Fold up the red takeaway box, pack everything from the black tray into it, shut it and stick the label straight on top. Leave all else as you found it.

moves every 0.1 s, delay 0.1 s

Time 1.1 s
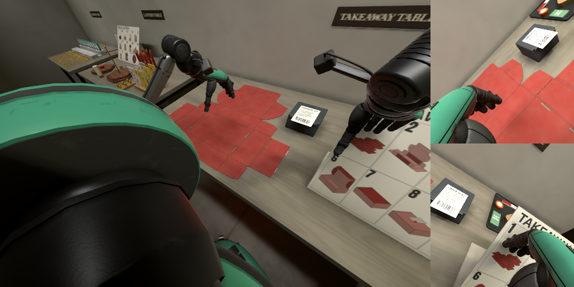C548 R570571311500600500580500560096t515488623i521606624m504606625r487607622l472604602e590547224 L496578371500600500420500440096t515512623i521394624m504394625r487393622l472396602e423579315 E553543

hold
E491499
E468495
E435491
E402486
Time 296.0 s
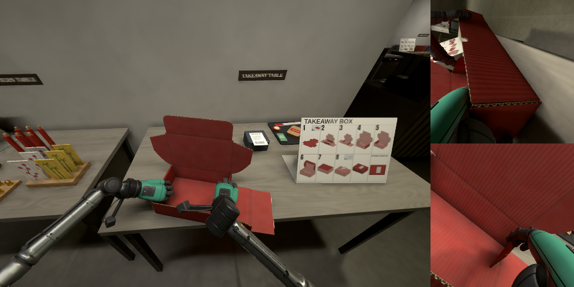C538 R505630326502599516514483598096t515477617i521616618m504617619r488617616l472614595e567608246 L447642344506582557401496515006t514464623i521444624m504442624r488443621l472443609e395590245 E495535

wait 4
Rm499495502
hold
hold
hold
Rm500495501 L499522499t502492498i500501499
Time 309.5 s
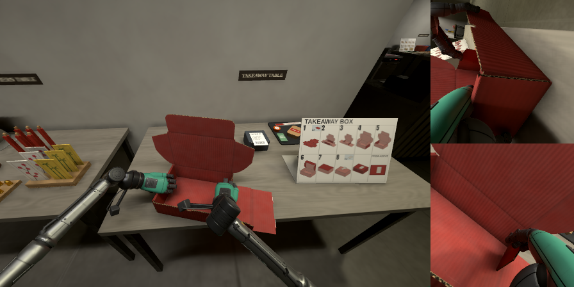C539 R505630326502599514515486598096t515480618i521614620m504615620r488616617l472612597e567608246 L449641350511583555402501519006t514459623i521439624m504438624r488438621l473438609e400591252 E495535

hold
hold
hold
hold
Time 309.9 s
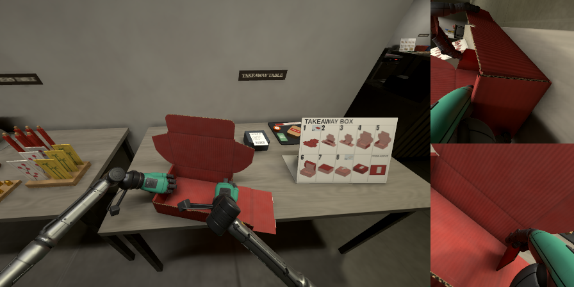C539 R505630326502599514515486598096t515480618i521614620m504615620r488616617l472612597e567608246 L449642350511583555402501519006t514459623i521439624m504438624r488438621l473437609e400591252 E495535

hold
hold
hold
hold
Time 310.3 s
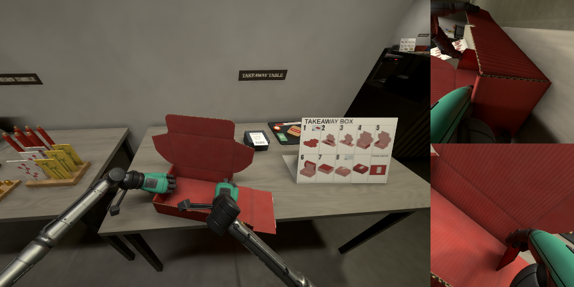C539 R505630326502599514515486598096t515480618i521614620m504615620r488616617l472612597e567608246 L449642350511583555402501519006t514459623i521439624m504438624r488438621l473437609e400591252 E495535

hold
L499517499503501500500t503491497
L499515500502501500500t502493498i499500500
L499511500502501500500t502494498l500499500
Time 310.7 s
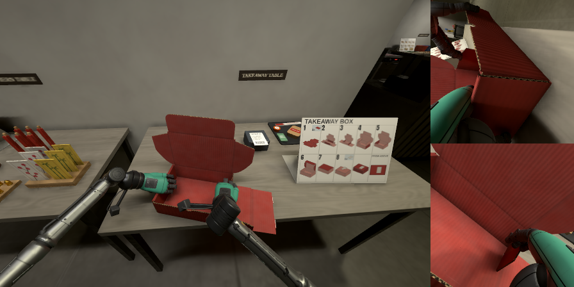C539 R505630326502599514515486598096t515480618i521614620m504615620r488616617l472612597e567608246 L449642350511583555402500519006t513459623i521439624m504438624r488438621l473437609e400591252 E495535

L499508500501501500500t502495498i500499500m500499500
L499504500500501500500t502496499
L499500501499501501500r500500501
L500498502496501501500t502496499l500499500
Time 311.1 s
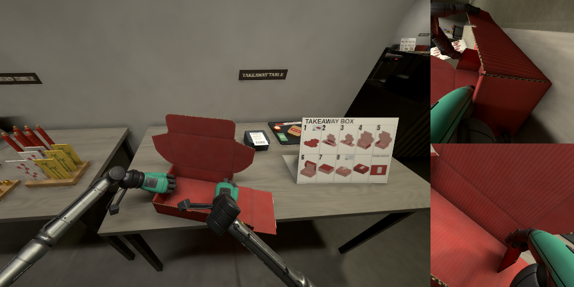C539 R506630326502599514515486598096t515480618i521614620m504615620r488615617l472612597e567608245 L449641349510585552402500520007t514460623i521437624m504437624r488438621l473436609e400590252 E495535

Rr499500500 L500497502493500501500t502497499r500501500
L500496501491500501500r500502499
L500496501491500502500r500503499
L501496502492500502500t500498499r500502499
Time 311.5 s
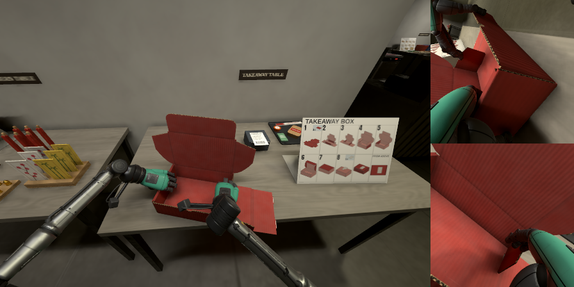C539 R506630326502599514515486598096t515480618i521614620m504615620r487616617l472612597e567608245 L449640349508590542402500520008t515460623i521437624m504437624r488438622l473435609e402588257 E495535

L501497501494500501500r500501500
Rr501500500 L500498500t500499500r501500500
Lt501500500i500499500m500499500r500499500
Lt500501500i500498500m500498500r500498500l500498500
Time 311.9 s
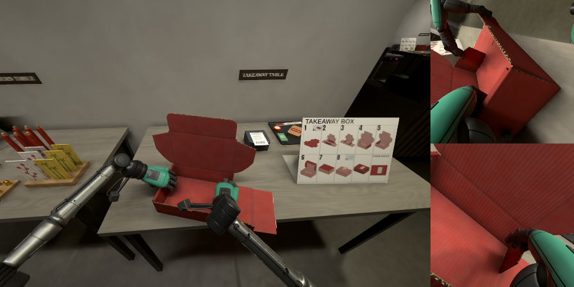C539 R506630326502599514515486598096t515480618i521614620m504615620r487616617l472612597e567608245 L449639349508593537402500520008t515460624i521437624m504437624r488438622l473435609e402587260 E495535

Lt500502500i500497500m500497500r500498500l500497500
Lt500503500i500497500m500497500r500497500l500497500
Lt500508500i500494500m500494500r500494500l500494500
Lt500515501i500491501m500491501r500492500l500492500
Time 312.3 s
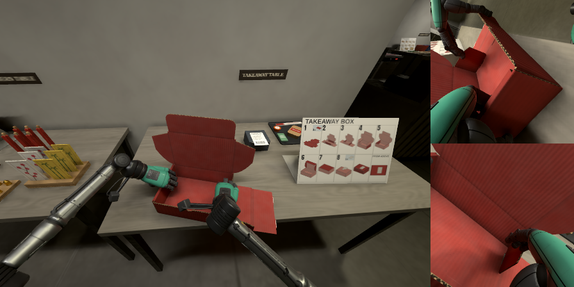C539 R506630326502599514515486598096t515480618i521614620m504615620r488616617l472612597e567608245 L449639350508593537402500520014t515463624i521434624m504433624r488435622l473432609e402587260 E495535

Lt500514501i500493501m500494501l500494500
Li500497501m500498501
Li500501500m500501500
Lt500502500
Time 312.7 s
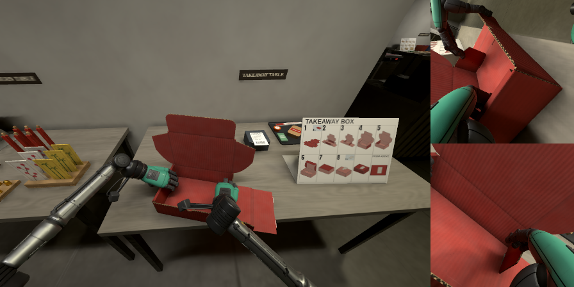C539 R506630326502599514515486598096t515480618i521614620m504615620r488616617l472612597e567608245 L449639350508593537402500520035t515478625i521427625m504427625r488427622l473426609e402587260 E495535

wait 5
L500499499
hold
hold
hold
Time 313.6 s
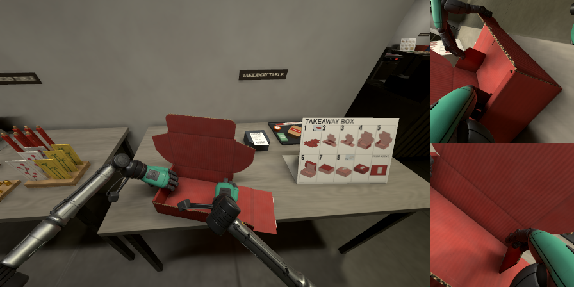C539 R506630326502599514515486598096t515480618i521614620m504615620r488616617l472612597e567608245 L449639349508593537402500520036t515478625i521427625m504427625r488427622l473426609e402587260 E495535

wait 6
R500496500t500498499i500501498m500502499r500501499l500501499 L501499500498500500500t500497500i500501500r500502500l500502500
R500492500i500502498r500502499l500502498 L502499501497500501500t501491498i500504499m500502499r500504500l500504500
R500488500t500496498i500504497m500504498r500503498l500503497 L503498501497500501500t500496500i500505500m500505500
R499485500m500503498r500503498 L503498501497500501500t500496500r500505500l500505500
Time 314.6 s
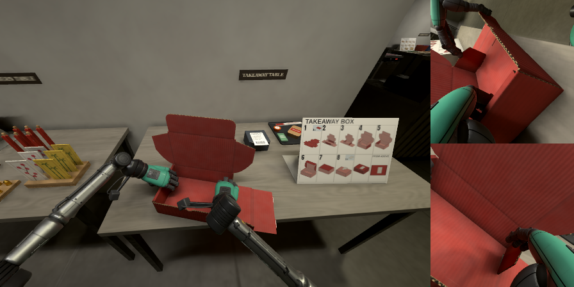C539 R506627326502599514515486598096t515477617i521616618m504617619r488617615l472612597e567608245 L449639349507594534402500520027t515472624i521431625m504429625r488431622l472429609e403587261 E495535

R499483500t499496497i500504497m500504497r500504497l499505495 L503498501497500500500i500503501m500504501
R500484500t500498498i500502498m500502498l500504497 L502498501497499500500t500499500i500501500m500500501
R500488500t500497498i500503498m500503498r500503498l499506495 Lt501490497i500506498m500503499
R500492499 Lt500498499i500503499m500501499
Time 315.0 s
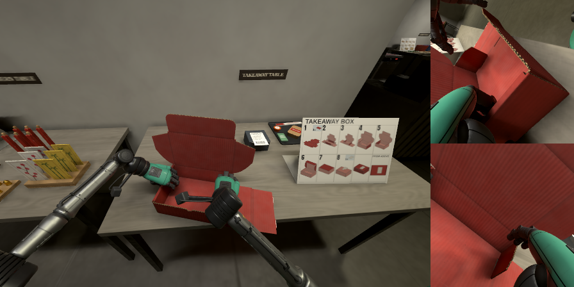C539 R505621326502599514515486598096t515474615i521619615m504620617r488621613l472615594e565608247 L450638350506595530402500519024t515472624i521433625m504432626r488434622l472432609e404586263 E495535

R501495499t500498499 Lt500492498i500505499m500503499
Lt501489497i500506499m500504499
Lt501487496i500507498
Lt499509502i500496501m500499501
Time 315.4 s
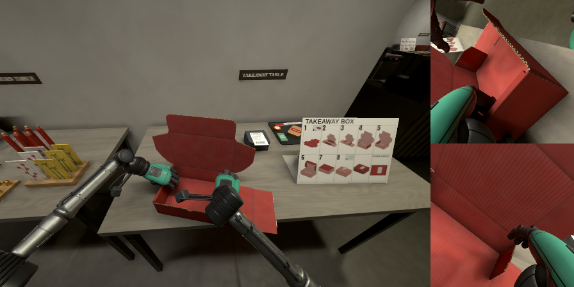C539 R506619325502599514515486598096t515472614i521621614m504622616r488622612l472618592e565608248 L450638350506595530402500519007t516461621i521440624m504437624r488434622l472432609e404586263 E495535

L501499500t499514504i500494502
Lt498515504i500494502
Rt500503502i500497503m500498501r500499500 Lt500505501i500497501
Rt501508506i500491507m500493505r500496503l500499501 Lt500499500i500500499
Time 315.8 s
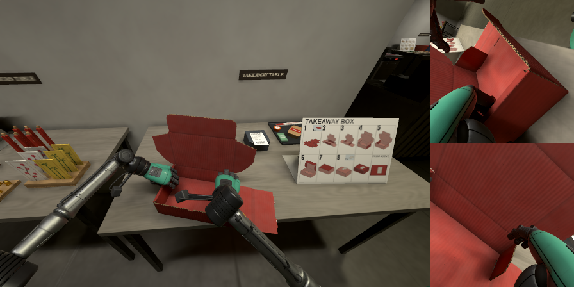C539 R506619325502599514515486598096t515472614i521621615m504622616r488622612l472618592e565608248 L450638350506595530402500519025t515475625i521434626m504435625r488434622l472432609e404586263 E495535

Rt500513508i500485509m500488508r500492506l500494505 Li500501500
Rt500513507m500488508r500492506l499493506 Li500501500
Rm500491505r500489507l500490508
Rr500491504l500493505
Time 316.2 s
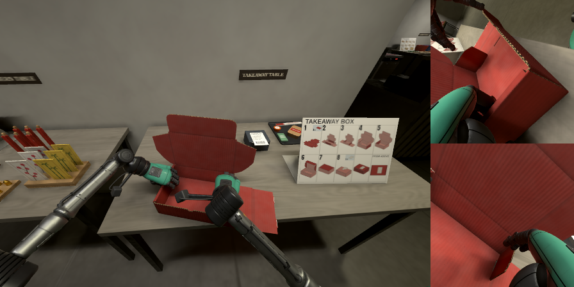C539 R506619325502599514515486598096t515485622i521607624m504610624r488614618l472610599e565608248 L450638350506595530402500519023t515472625i521435626m504435625r488434622l472432609e404586263 E495535

Rr500494503
hold
R500499500500498500500t500501500i500497501m500499500r500497500l500498501 Lt500493500i500506500m500505500r500505500l500504500
R502499501501495501500t500506502i500495502m500498501e512498502
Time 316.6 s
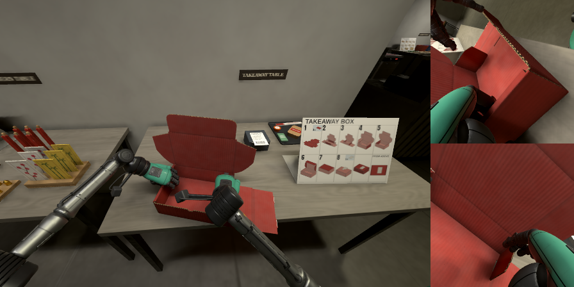C539 R506619325502599514514486598096t515488623i521606624m504607625r488607622l472604602e565608248 L450638350506595530402500519022t515472625i521435626m504435625r488434622l472432609e404586263 E495535

R505499502503490501500t500506501i500494501m500495500r500496500l500497501 Lt500493500i500506500m500505500r500506500l500504500
R508498503503486501500m500495500r500495500l500498501 Lt500493500i500506500m500505500r500506500l500504500
R509497503503484501500t500505500i500495500m500492500r500494500l500495503 Lt500494500i500501500m500505500r500505500l500504500
R509498503504483501500t500505500i500496500m500495500r500495500l500495503 Lt500497499m500506499r500506500l500504500
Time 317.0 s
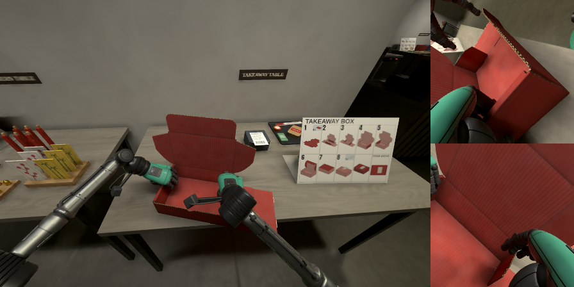C539 R508619327499598517498483598091t515494624i521599625m504602625r488601621l472601604e573607247 L451638350506595530402500519008t515464625i521442626m504441626r488442622l472438609e404586263 E495535

R508498503504483502500t500505500i500495500m500492500r500495500 Lt500493498i500505499m500502499r500502499l500505500
R508497504504483502500t500505500i500495500m500495500r500494500l500497501 Lt501482494i499511497m500504498r500504498l500507500
R508498504504483502500t500505500i500495500m500492500r500490500l500496502 Lt503471489i499515495m501506497r500505498
R508498504504483502500t500505500i500495500m500495500r500495500l500496502 L500500499500501500500t504468485i499516493m501507496r500504498l501502500
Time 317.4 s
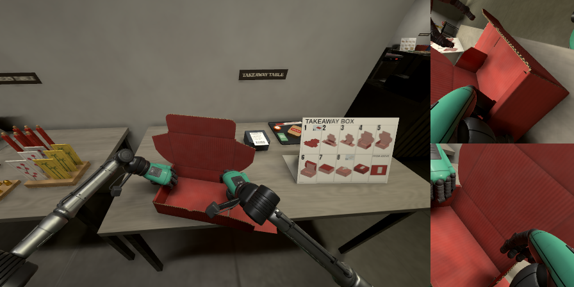C539 R511618329491597523470476592076t515501624i521592625m504593625r488592621l472595607e590600246 L450638350506595530402500519004t515463625i521444626m504443625r487443622l472444609e404586263 E495535

R509498504504483502500t500509500i500491500m500491500r500495500l500492502 L500500498r501504498l501502500
R509498503504483501500t500505500i500495500m500495500r500495500l500490502 L500500497r501504498
R508498503503483501500t500508500i500493500m500492500r500490500l500489501 L500500496500501500500t503470486i498517493m500507497
R508497505503483502500t500504500i500495500r500495500 L500500496t502470486l500502499
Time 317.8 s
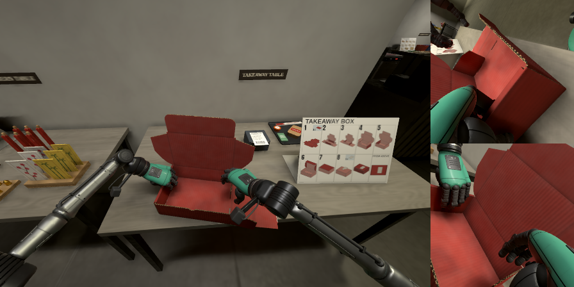C539 R514617330484596525450471582062t515508624i521585625m504585625r488586621l473583611e599593246 L450638349506595530402500520003t516461625i522443626m505443625r488444622l472445610e404586263 E495535

R509497503504484503500t500508500i500491500m500491500r500493500l500497498 L500500496500501500500e496498499
R509498497504484503500t500509500i500495500m500495500r500495500l500496499 L500500497500501500500
R508500491503483504500t500511500i500492500m500491500r500490500 L501500497500501500500
R507500487503483505500t500509500m500495500r500495500l500496500 L501500496500501500500
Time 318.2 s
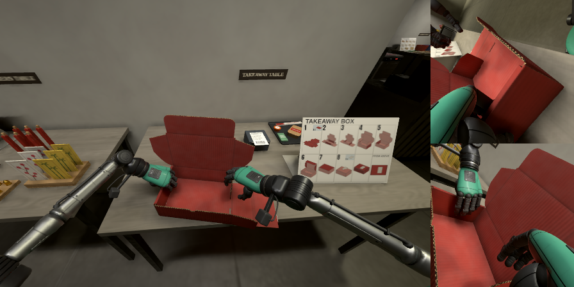C539 R518616329473593524431463562042t515519624i521576626m504576626r488576621l473577609e613577249 L451638347507595530403500522003t516461625i522443626m504443625r488444621l472446609e402586262 E495535

R506500485503484506500t500510500i500491500m500491500r500492500l500493500 L500500496500501500500
R506500486502487505500t500503500i500495500
R507501488502489504500t500504500i500494500m500494500r500495500 L500499499i497519492r500502499l501501500
R506502488502488504500t500504500i500494500m500494500r500495500l500495500 L500499499500501500500
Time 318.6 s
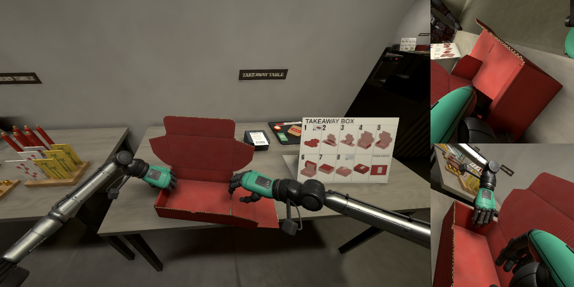C539 R520616323461590522423456545026t515526625i521568626m504567626r488568621l473570609e620563251 L451638346507595530403500523003t516461625i522442626m504443625r488445621l472446609e402586261 E495535

R506501487502486505500m500494500r500495500l500495500e502502490
R505501483502485506500t500505500i500494500m500494500r500491500l500494500
R504501479503485506500t499504500i500494500m500494500r500495500l500495500
R503503474503485506500t499505500i500494500m500495500r500495500l500494500
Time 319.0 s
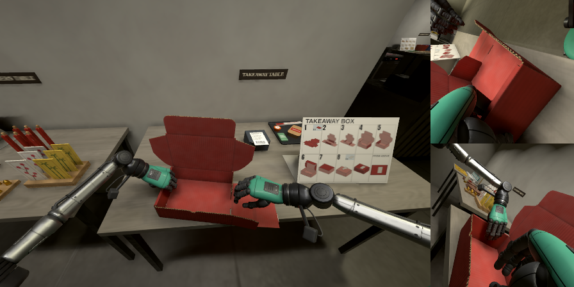C539 R522616316451586516419448527013t515532625i521560626m504559626r488560622l473564609e621564245 L451638346507595530403500524003t515461625i519442626m504443625r487445621l473446609e402586261 E495535

R502507466501486506500t500505500i500495500r500496500l500495500
R502509460500487505500t500505500i500494500m500494500r500495500l500494500
R501509458501487505500t500505500i500494500m500494500r500495500l500494500
R501508462501488504500t500505500r500495500l500494500 Lt502471487l500501500
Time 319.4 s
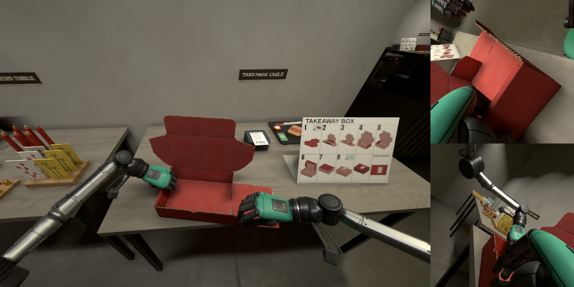C539 R523619301443582508419442512002t515537625i521555626m504554626r488556622l473558610e621565239 L451638346507595530403500524003t515461625i519442626m504443625r487445621l473446609e402586261 E495535

R500506471500491503500t500505499i500497499r500496500e501498493
R500504482500494502500t501507498i500495498m500497499
R500502492t502516494i499491496m500495497
Rt503524489i498485494m501493496 L500500500
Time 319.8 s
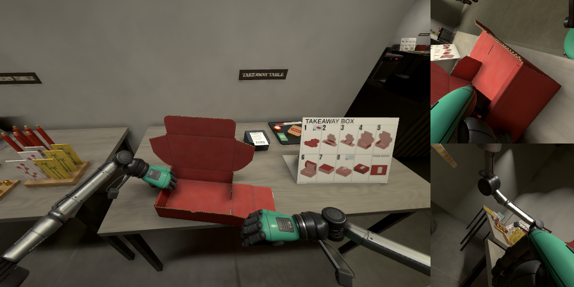C539 R522621291438579502421438502000t515541624i521551626m504550625r488551622l473553610e622565235 L451638346507595530403500524003t515461625i519442626m504443625r487445621l472446609e402586261 E495535

Rt503526487i498484493m501493496
hold
Rm500494497
L500500500500501500500
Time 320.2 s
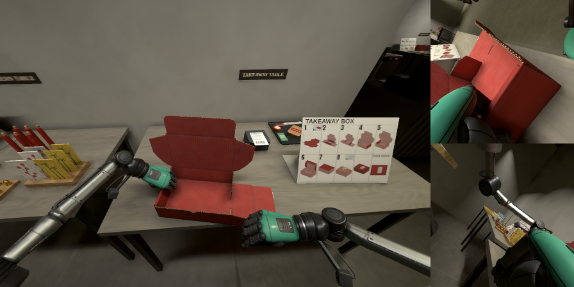C539 R522621290439579502421438502000t515545623i522551626m505549624r488551622l473553610e622565235 L451638346507595530403500524003t515461625i519442626m504443625r487445621l472446609e402586261 E495535

L500500500500502500500
L500499500500502499500
L500499500500503499500t501472487i501520491r500501500l500501500
L500500500500503500500
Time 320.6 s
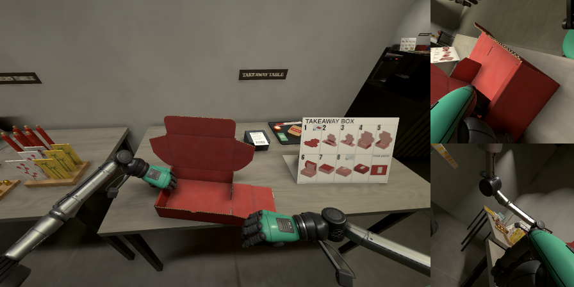C539 R522621290439579502421439502000t515546622i522551626m504549625r488551622l473553610e622565235 L451638346509595529404500527003t515461625i518442626m504443625r487445621l472447609e403585262 E495535

L500500499500503500500
L500500499500504500500
L500500500500504500500
L500500500500503500500i503522491m500506497r500501500
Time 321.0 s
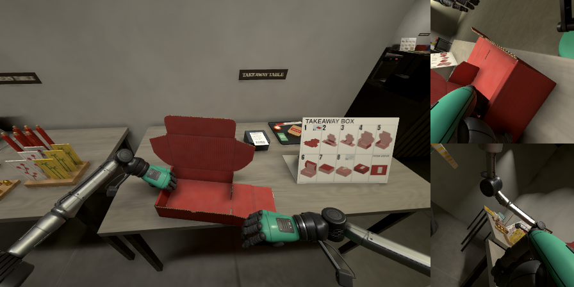C539 R522621290439579502421439502000t515546622i522551626m504549625r488551622l473553610e622565235 L451638346510595529405500533003t514461625i516442626m504443625r487445621l472447609e403585264 E495535

L500499500500503500500r501503499
Lt500472487i501521491l501500500
Lt496483494i493511496m500502500r500501500
L499502500500501500500t496496499i492499500m500499501r499500500l500501500
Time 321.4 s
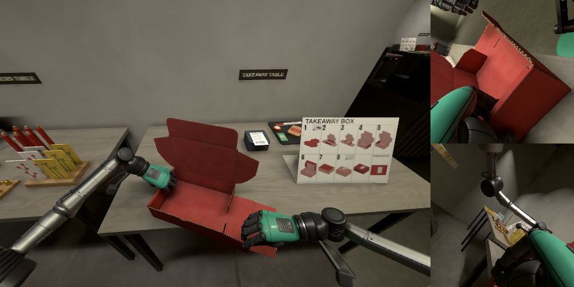C539 R522621290439579502421439502000t515546622i522551626m504549625r488551622l473553610e621565235 L451638346511595529406500535004t518464625i528446625m504445624r488445622l472445610e403585264 E495535

Lt498498499i494495501m500498501r500499500l500501499
Lt499499499i499496501m500498500r500499499l501499500
Lt499500499i499496500m500497499r500498499l501499499
Li499496500m500497500r500497500l500498500
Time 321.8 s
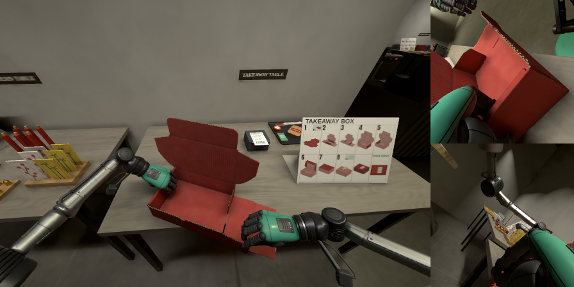C539 R522621290439579502421439502000t515546622i522551626m504549625r488551622l473553610e622565235 L451638346511595529407500536009t516465625i522440626m504442625r487443621l471444610e404585264 E495535

Lt499507499i499493499m500492500r500491500l501491500
Lt499514499i500489499m500487500r500487500l502481499
Lt499518499i500486499m500484500r501489500l502479499
Lt500513500i500489500m500488500r500488500l501486500
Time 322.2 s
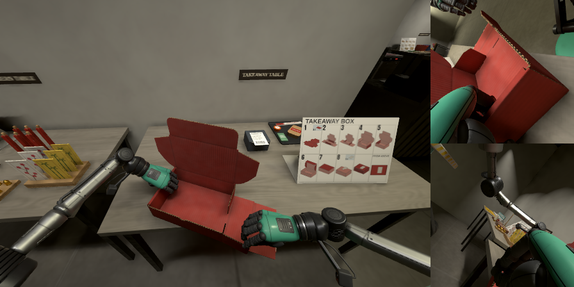C539 R522621290439579502421439502000t515546622i522551626m504549625r488551622l473553610e622565235 L451638346511595529407500536027t515474624i521432625m504432625r487433621l472431609e404585264 E495535

Lm500494500r500492500l500493500
hold
hold
hold
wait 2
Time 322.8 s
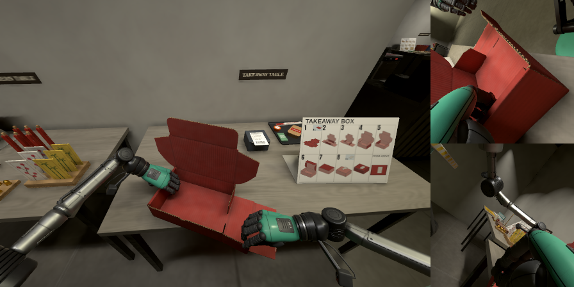C539 R522621290439579502421439502000t515546622i522551626m504549625r488551622l473553610e622565235 L451638346511595529407500536046t515484624i521423625m504423625r487423621l473421609e404585264 E495535

L501491500499499501500
L501482500498497501500
L500474501498495501500
L500468501497494501500t500499500
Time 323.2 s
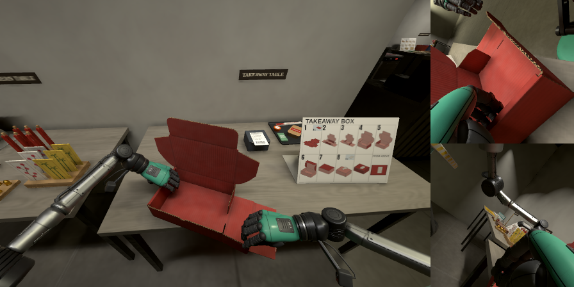C539 R522621290439579502421439502000t515546622i522551626m504549625r488551622l473553610e622565235 L451633346509596527406500533046t515484624i521423625m504423625r487423621l473421609e403584265 E495535

L501466500496494501500
L505470499496493501500t500496500i500503500m500502500r500502500l500503500
L519482494496489500500t500495500i500505500m500505500r500505500l500505500
L532495488495486500500t500493500i500507500m500507500r500507500l500507500
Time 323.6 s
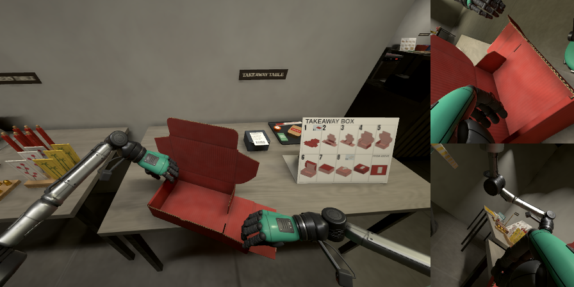C539 R522621290439579502421439502000t515546622i522551626m504549625r488551622l473553610e622565235 L452620346505597523402500522042t515482624i521425625m504424625r487424621l472422609e401581266 E495535

L538502485494485500500t500489500i500511500m500511500r500511500l500511500
L538504485494485500500t500497500i500502500m501500500r500505500l500505500
L530512489496489500500t500493499i500504499m500501500r500505500l500505500
L521521494498494500500t500499500i500504500m500503500l500503500
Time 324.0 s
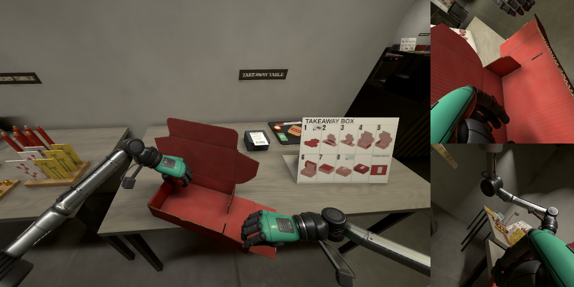C539 R522621290439579502421438502000t515546622i522551626m504549625r488551622l473553610e621565235 L469622339500599515400500499027t515473624i521432625m504430625r487433621l472432609e403586263 E495535

L514528498499497500500t500497500m500505500r500505500l500505500
L510531500t500498500i500504500m500505500r500505500l500505500
L508529500t500496500i500505500m500505500r500505500l500505500
L506525500i500505500m500505500r500505500l500505500
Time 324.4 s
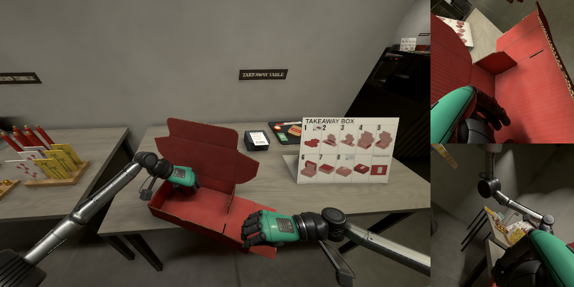C539 R522621290439579502421439502000t515546622i522551626m504549625r488551622l473553610e622565235 L474635338499599514400500496017t515470624i521438625m504436625r487439621l472438609e408589262 E495535

L504520499t500497500i500505500m500505500r500505500l500505500
L501515499t500497500i500506500m500505500r500505500l500505500
L499513500t500496500i500505500m500505500r500505500l500505500
L499513500i500506500m500505500r500505500l501505500
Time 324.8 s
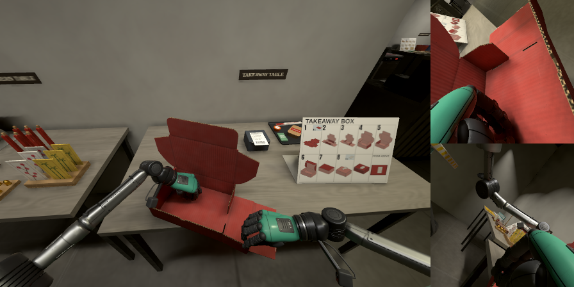C539 R522621290439579502421439502000t515546622i522551626m504549625r488551622l473553610e622565235 L475643338499599514400500496007t516466624i521445626m504443625r487445622l472444609e410591262 E495535

L500510500t499496500m500505500r500504500
L499512500t499496500i500502500m500505500
Lt500496500m500504500
Lt500495500
